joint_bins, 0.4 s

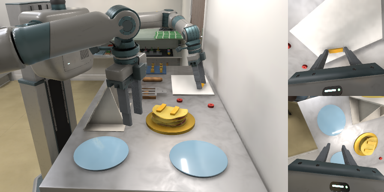R joints 99 53 -87 101 -79 94 -132, 600 -312 150, 0 11 -99, 0 99 11, 50. L joints 92 56 -97 110 -104 76 -123, 631 326 24, 26 0 -96, -2 100 0, 71. Torso joints 650. Camera 913 -831 478, -43 81 -41, 89 46 -2

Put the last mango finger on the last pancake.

128 128 128 128 128 128 128 100 128 128 128 128 128 128 128 125 128
